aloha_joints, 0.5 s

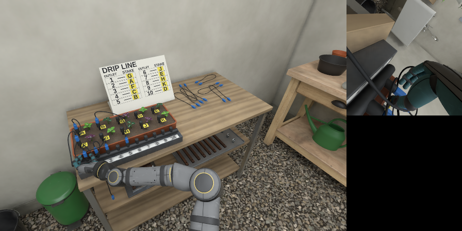R joints -136 -66 -102 107 -10 -21 -140, 627 204 924, 99 4 -14, -3 100 1, 25, tips 13 20 104, 18 58 105, 4 58 106. Torso joints 421. Base. Camera 31 66 1544, 71 -32 -63, -40 -91 0
[-2.374, -1.150, -1.778, 1.862, -0.178, -0.360, -2.442, 0.32, 0.013, 0.020, 0.104, 0.018, 0.058, 0.105, 0.004, 0.058, 0.106, 0.421, 0.000, 0.000, 0.000]

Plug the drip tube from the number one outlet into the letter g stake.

[-2.134, -1.010, -1.672, 2.190, -0.110, -0.417, -2.382, 0.35, 0.013, 0.019, 0.105, 0.018, 0.060, 0.105, 0.004, 0.060, 0.106, 0.421, 0.000, 0.000, 0.000]
